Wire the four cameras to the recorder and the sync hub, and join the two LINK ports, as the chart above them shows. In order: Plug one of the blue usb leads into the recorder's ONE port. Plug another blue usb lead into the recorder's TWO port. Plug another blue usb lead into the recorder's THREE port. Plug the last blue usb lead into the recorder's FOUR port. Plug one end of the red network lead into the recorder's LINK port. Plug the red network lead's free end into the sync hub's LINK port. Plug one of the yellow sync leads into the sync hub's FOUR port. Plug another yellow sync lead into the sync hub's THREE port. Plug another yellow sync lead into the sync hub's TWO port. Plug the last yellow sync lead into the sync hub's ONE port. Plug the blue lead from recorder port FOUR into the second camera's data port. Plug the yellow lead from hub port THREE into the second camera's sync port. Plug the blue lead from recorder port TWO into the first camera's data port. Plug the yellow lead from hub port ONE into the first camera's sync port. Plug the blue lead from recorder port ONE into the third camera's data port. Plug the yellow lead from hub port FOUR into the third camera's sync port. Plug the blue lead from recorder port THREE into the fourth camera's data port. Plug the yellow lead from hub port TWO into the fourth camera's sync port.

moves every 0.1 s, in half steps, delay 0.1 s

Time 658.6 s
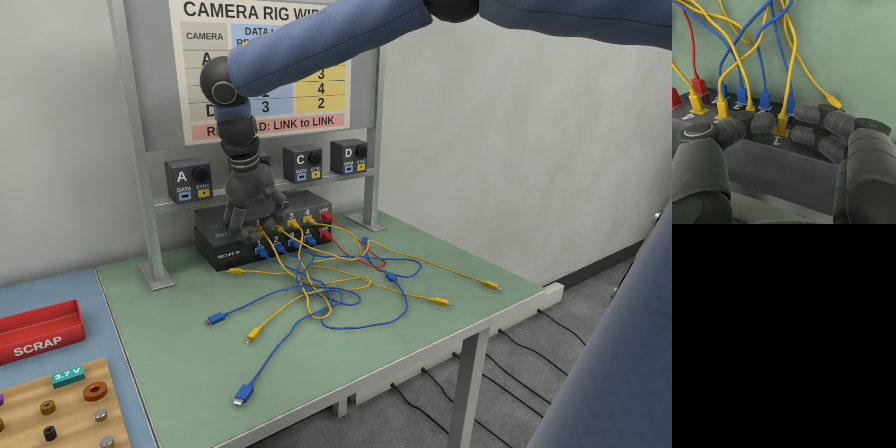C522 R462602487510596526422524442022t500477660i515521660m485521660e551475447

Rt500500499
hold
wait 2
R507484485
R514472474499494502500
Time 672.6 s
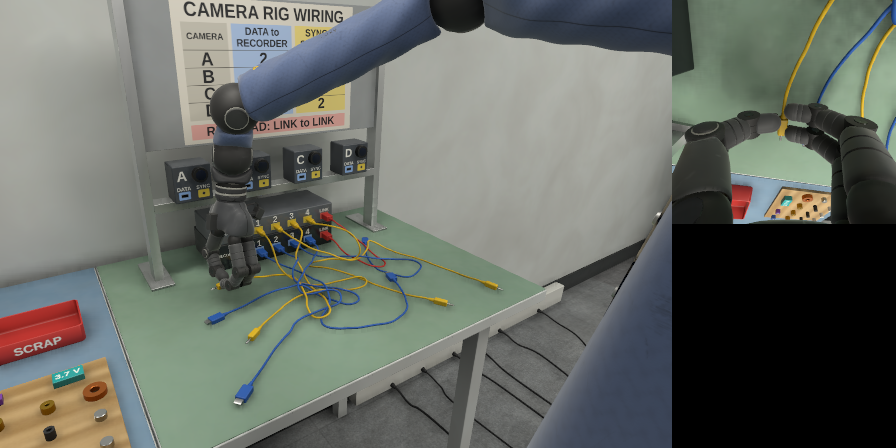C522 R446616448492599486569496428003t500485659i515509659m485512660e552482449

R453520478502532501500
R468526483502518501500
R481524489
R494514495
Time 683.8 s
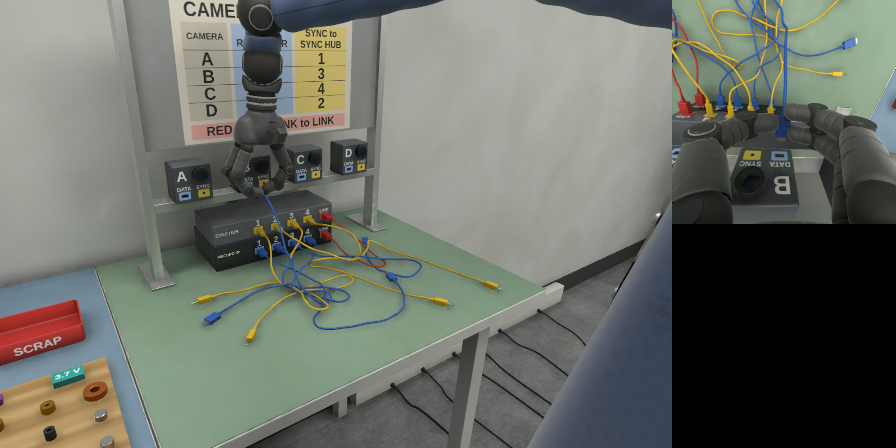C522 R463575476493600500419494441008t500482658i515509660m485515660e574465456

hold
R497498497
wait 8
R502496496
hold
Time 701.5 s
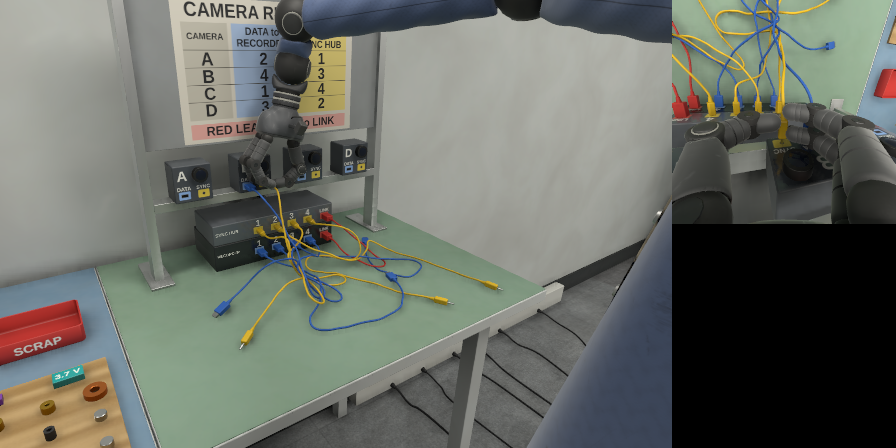C522 R468575487481597482420474446003t500485659i515508660m485513660e585473462

R497496503
R495496506
R492496507
R492496507
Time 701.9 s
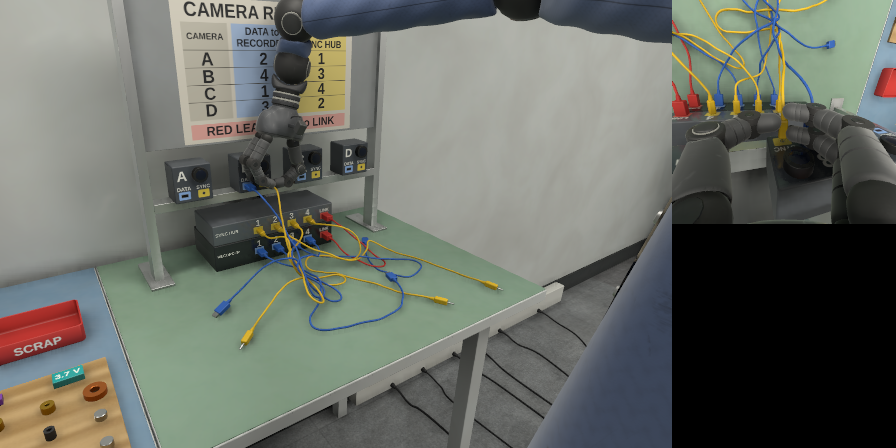C522 R467575488481597482420474446003t500485659i515508660m485513661e583473461

R491496509
R491496511
hold
R494494508
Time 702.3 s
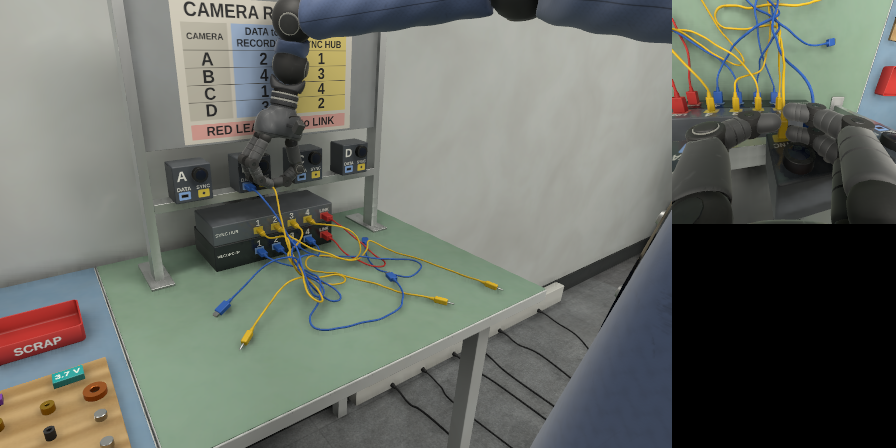C522 R467575489481597483420474446003t500485659i515508660m485513660e583474461

hold
R495494506
hold
R496494505
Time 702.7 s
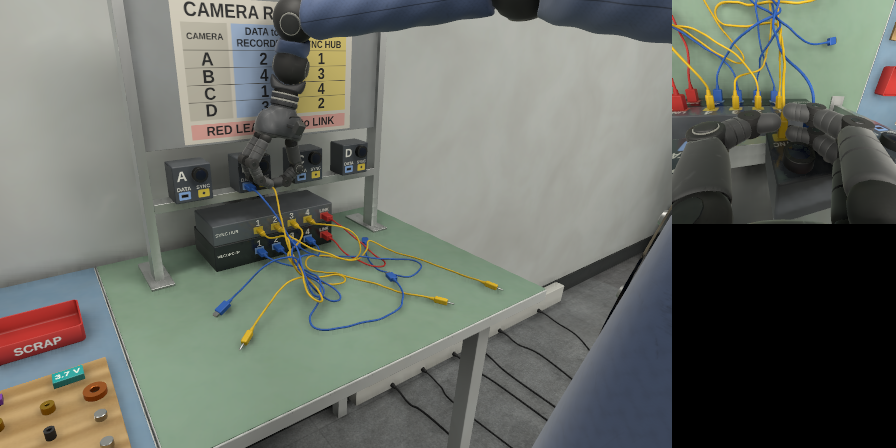C522 R466575489480597483421474445003t500485660i515508660m485513661e583474461

R500494500
R502494496
R502494495
hold
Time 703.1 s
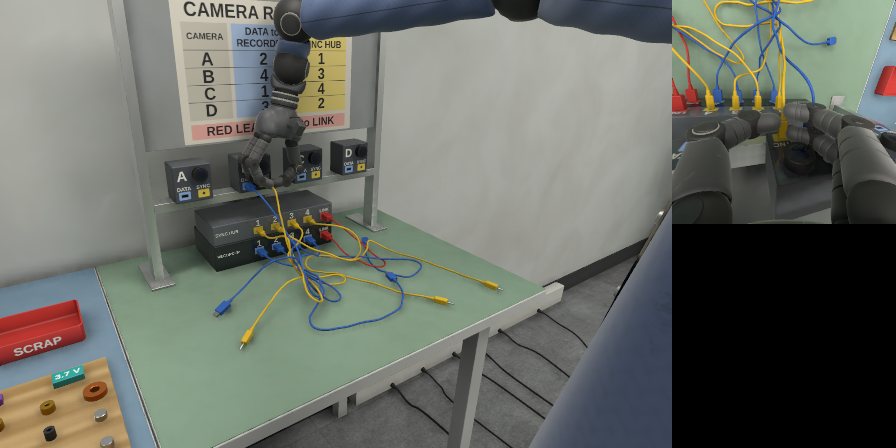C522 R467575489480597483421474445003t500485659i515508660m485513661e583473461

hold
Rt500516489
Rt500508494i500496496m500494496
Rt500497499i500508499m500504499
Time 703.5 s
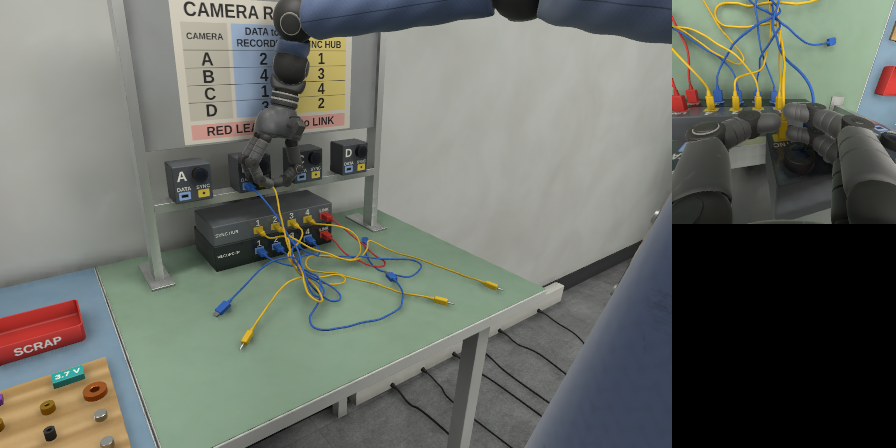C522 R467575489481597483420474445003t500485659i515508660m485513661e583473461

Rt500492501i500512500m500508500
Rt500491501i500514500m500508499
Rt500494500i500509501m500508500
Rt500498499i500504500
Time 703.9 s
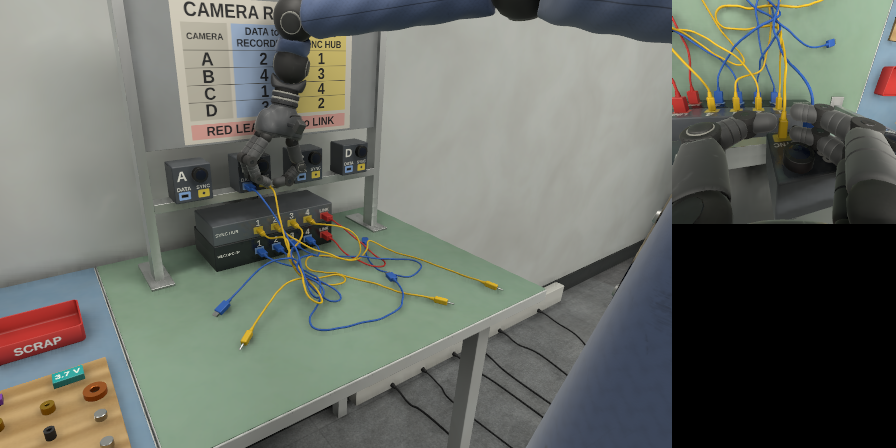C522 R467574489481597482420474446021t500477660i515520660m485521660e583473461

Rt500500499m500501500
Rm500499500
Rm500498500
Rm500498500
R499498497
hold
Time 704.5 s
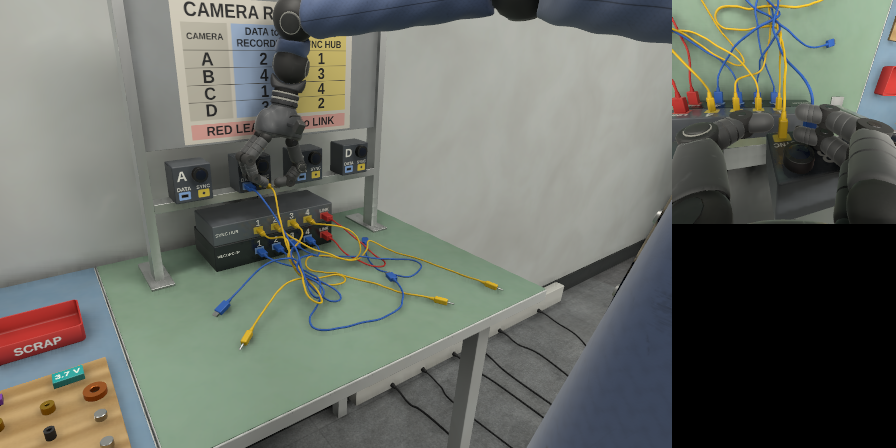C522 R467575489481597482420474446023t500476659i515522660m485522660e583473461

R503494493t500498500i500502500m500502500
R513486477
R521480459500496500500e524488505
R526476444503484499500
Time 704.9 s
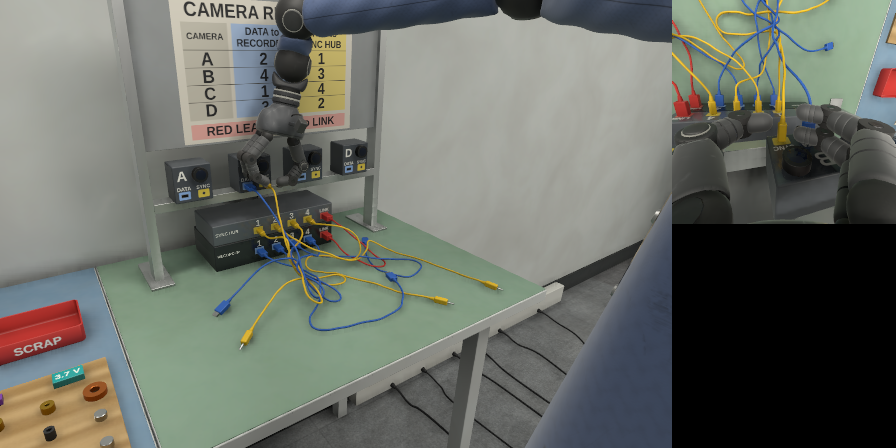C522 R469573485481597482420474445026t500475659i515524660m485524660e587471462

R525476432503470497500
R517480420505452498500
R509488414506440496500
R498494413508430497500e453460478
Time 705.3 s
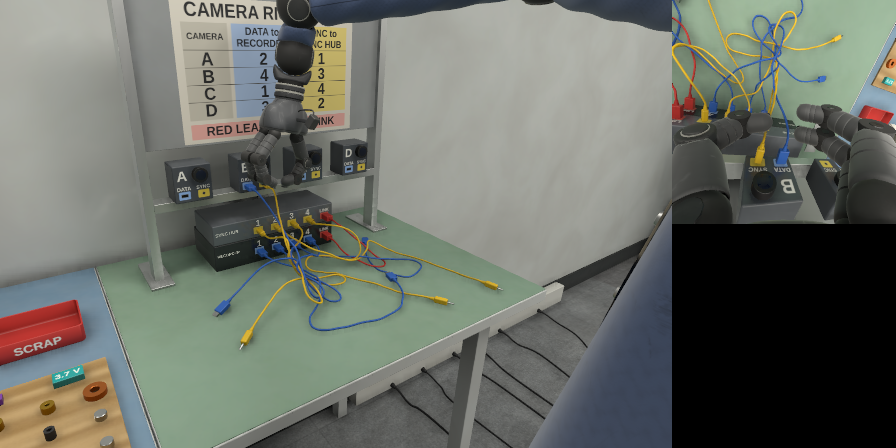C522 R474569469488598482442478421027t500475659i515524660m485524660e589465461

R486504416508424497500
R476510423509422500500
R466518430509422500500
R461524440510422502500
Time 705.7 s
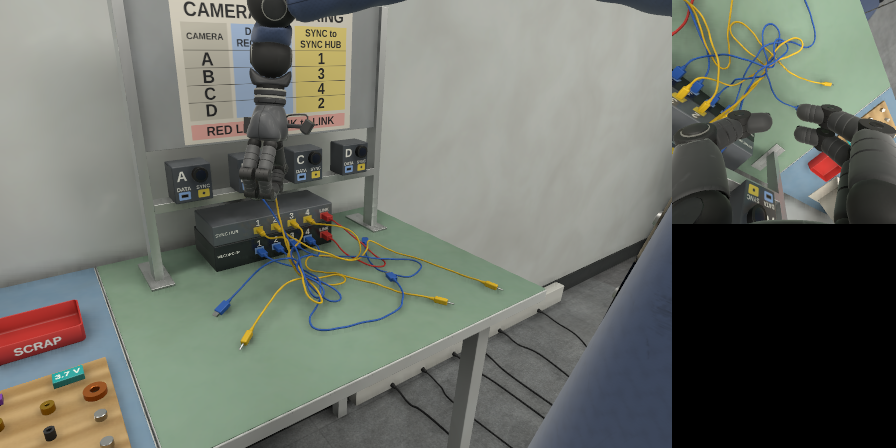C522 R469572453499599485495485401027t500474659i515524660m485524660e576457455

R457530445509422504500e426484464
R458538452508422506500e430490466
R455542460507424508500e435498468
R454550466505424509500
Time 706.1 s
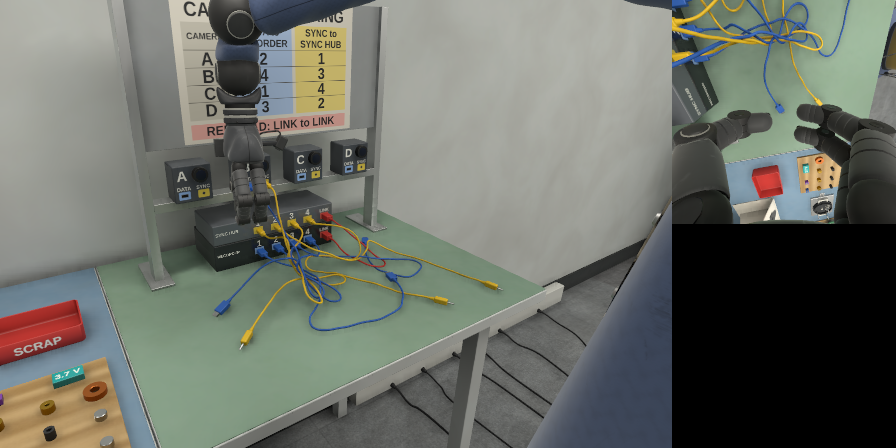C522 R460580444502600491551491415027t500475659i515524660m485524660e561454447

R457558469505424509500
R461566475504426511500
R464570482502434510500
R474572486500444509500
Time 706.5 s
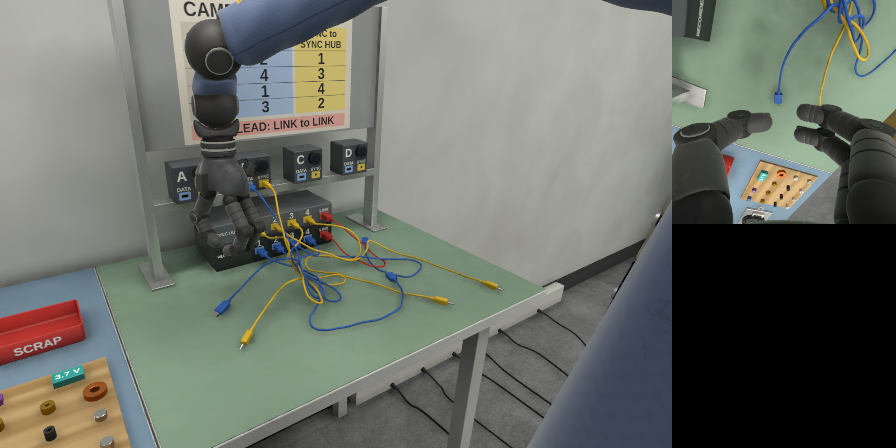C522 R451595439501600493589496454027t500474659i515524660m485524660e549458442

R483570490501458507500e472538494
R491560496502476505500e479536497
R495546496500490504500e487534500
R500522496
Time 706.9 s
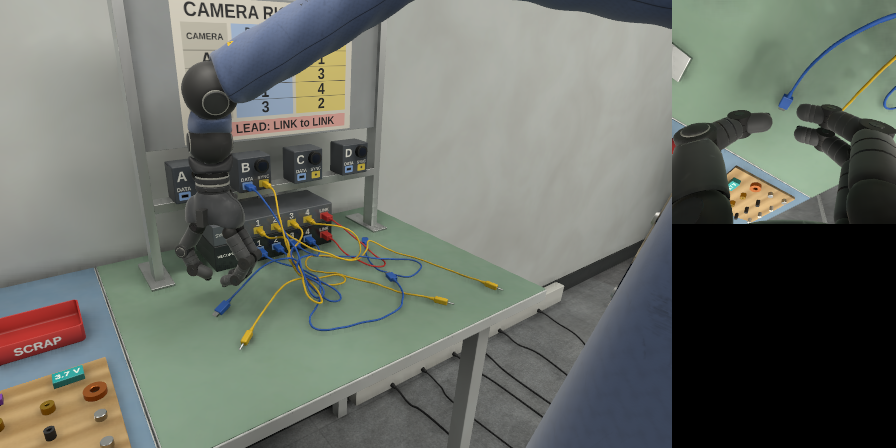C522 R448609438499600493597499474027t500474659i515524660m485524660e545465441

R501504498
hold
hold
hold
R504506500511514496500
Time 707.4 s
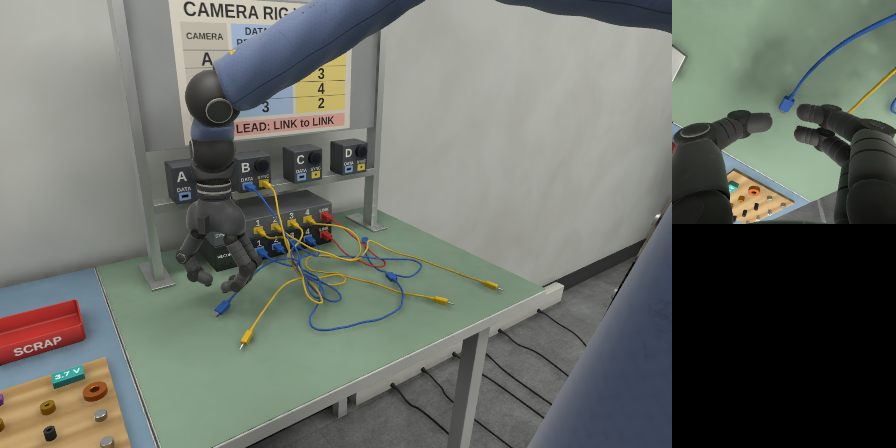C522 R448609438498600493597500474027t500474659i515524660m485524660e545465441

R509514500522528495500
R508520497528536491500
R507522499529540489500
R503528497525534489500e448540470
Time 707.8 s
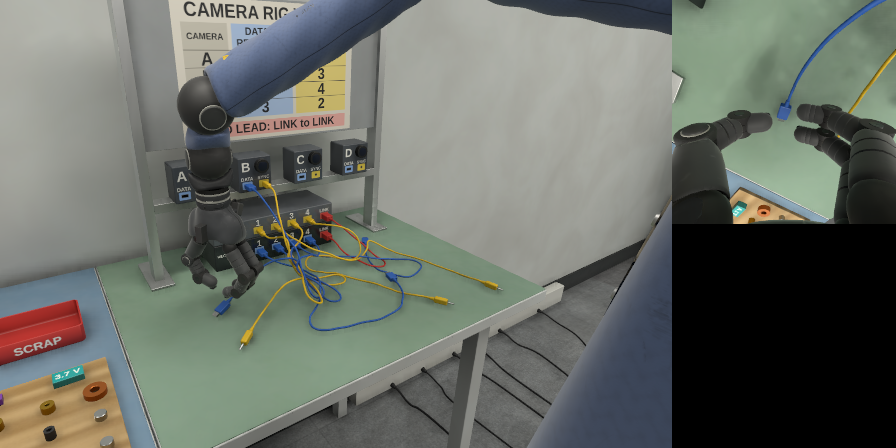C522 R450612438502600506591501458027t500474659i515524660m485524660e541466439

R503532499519522491500e465560486
R503534499511512494500e478556494
R503530499e484534493
R501518498
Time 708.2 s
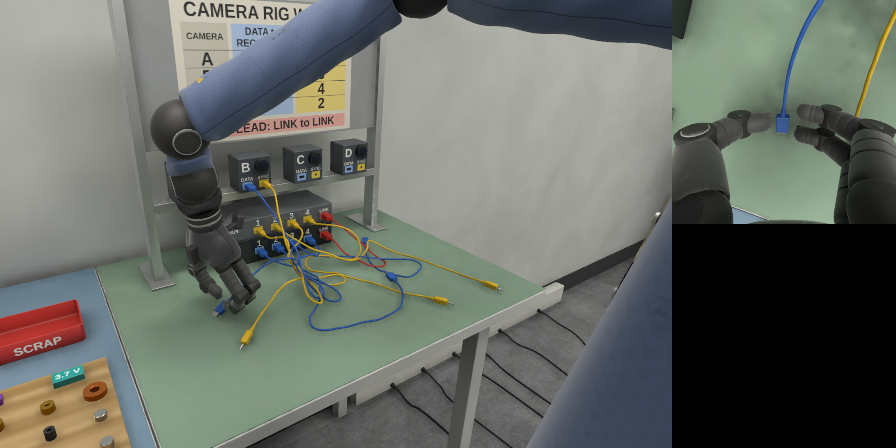C522 R451620439510598518581503442027t500474659i515524660m485524660e533476435

hold
hold
hold
hold
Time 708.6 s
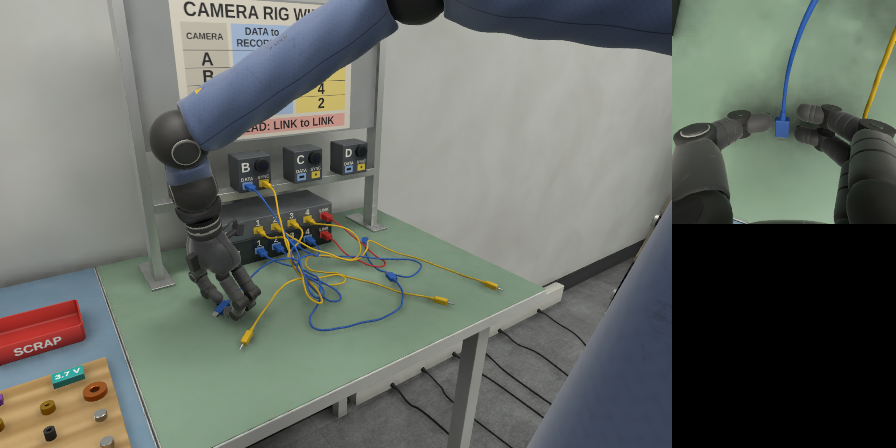C522 R451622439510598518581503442027t500474659i515524660m485524660e533477435

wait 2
R499494497503498493500t500506500i500495500m500495500
R499492497506496487500
R496494494505498489500t500505500i500495500m500495500
Rt500503500i500495500m500495500
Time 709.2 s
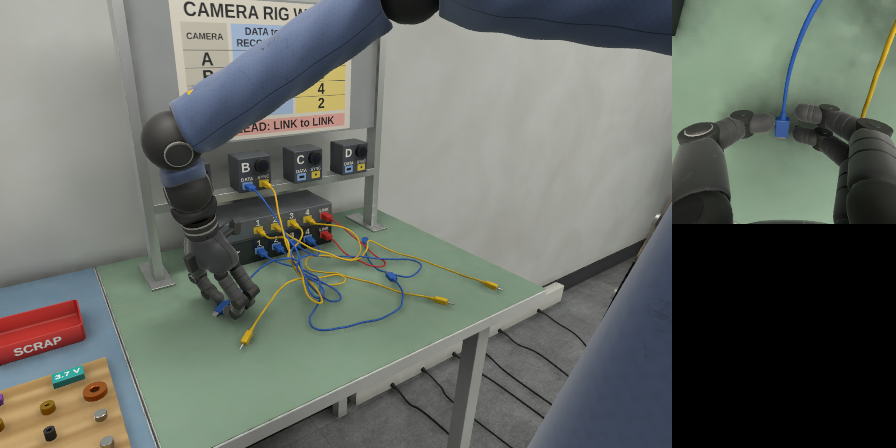C522 R451621439515597521582499443018t500479659i515520660m485520660e528477430

Rt500502500i500495500m500495500
Rt500503500i500495500m500499500
Rt500498500i500495500m500501500
Ri500495500
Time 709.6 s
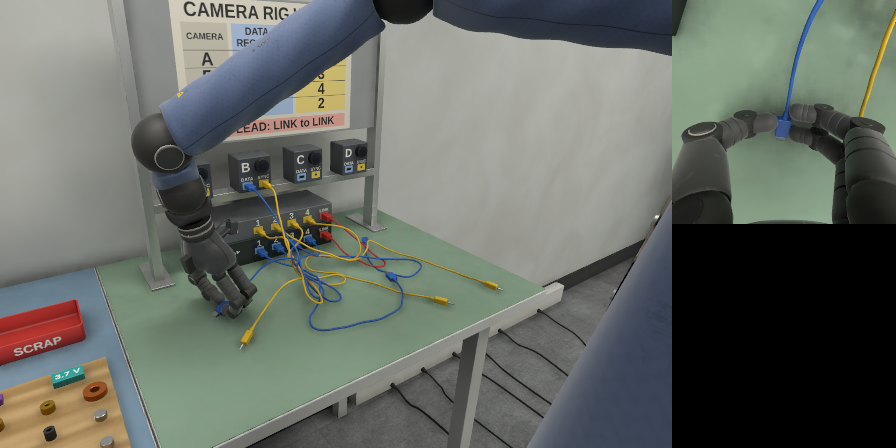C522 R451621439516596521582499443012t500481659i515514660m485517660e527477430

Rt500498499i500495500
Ri500495500
Ri500495500
Ri500495500
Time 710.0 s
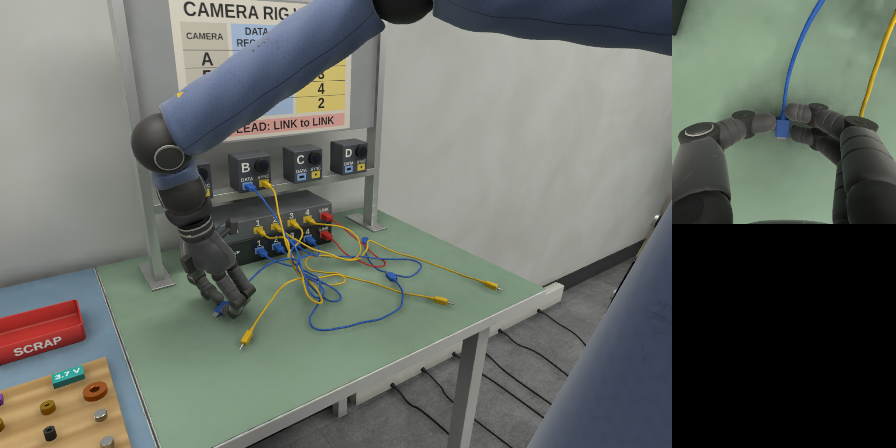C522 R451621439516596521582499443012t500479659i515509660m485518660e527477430

Rt500505498i500498498m500497498
Rt500511495i500494495m500492496
Rt500516492i500490493m500488494
R501496498t500517491i500488492m500487494
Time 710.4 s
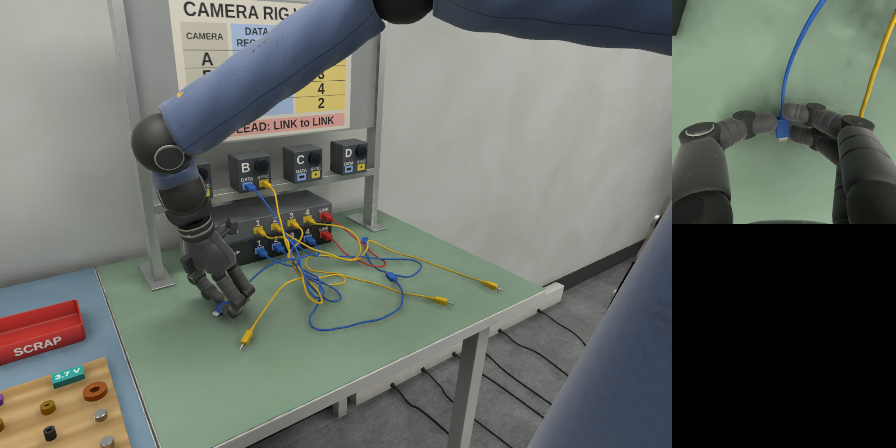C522 R451621439516596521582499443009t500481658i515508660m485516659e527477430

R501494498i500487492
R501490498i500486492m500487495
R498480499t500517490
R498472499i500485491
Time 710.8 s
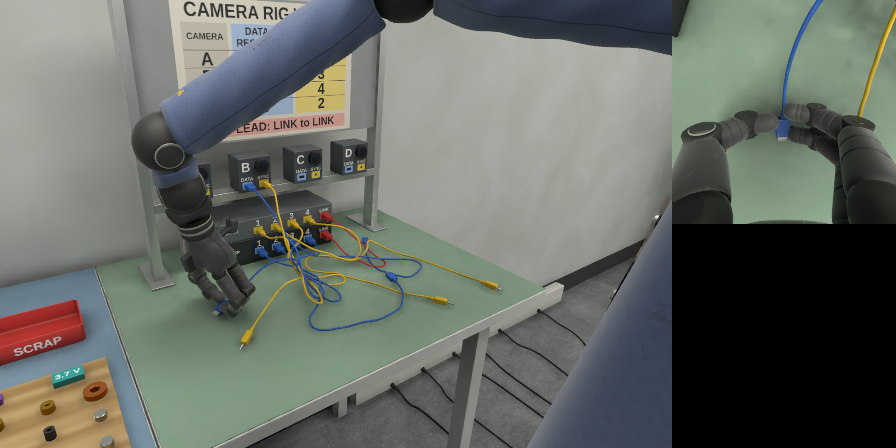C522 R451620439516596521582499443008t500482659i515508661m485516659e528476430

R497466501
R499466502
R497476501
hold
